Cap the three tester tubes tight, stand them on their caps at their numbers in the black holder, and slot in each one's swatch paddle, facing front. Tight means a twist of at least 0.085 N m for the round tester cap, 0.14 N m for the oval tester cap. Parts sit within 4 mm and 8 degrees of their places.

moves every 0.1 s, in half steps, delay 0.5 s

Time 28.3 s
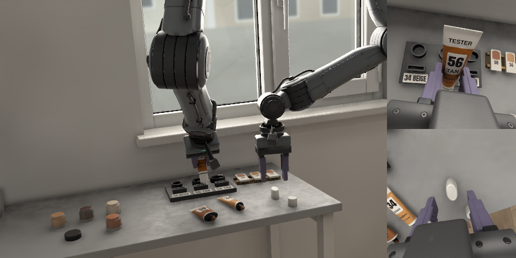C512 R548600528500600500600500502052e630508524 L496588543494571570599494513031e492506424

R503540498e486504511 L488500552540496508500
R501538502500500500460 L487500555543496508500
R500534500500500500460 L489502547540498510500
R500530500500500500460 L490504537531498509500
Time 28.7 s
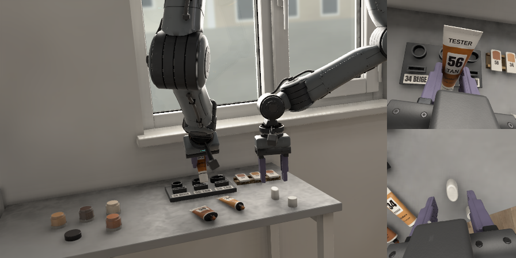C512 R547601528500600500600500502052e630508524 L495588543494570572599495513031e492506424

R500518500 L497510521519498504500
R500504500500500500460 L500516507
R500500500500500500465 L500520500
L499522498
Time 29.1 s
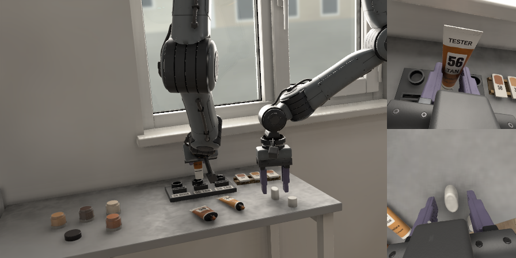C512 R548610528500600500600500501052e627509526 L492588555488544589599498515031e496509432

R500500500 L500522500
L501518502
L500512500
hold
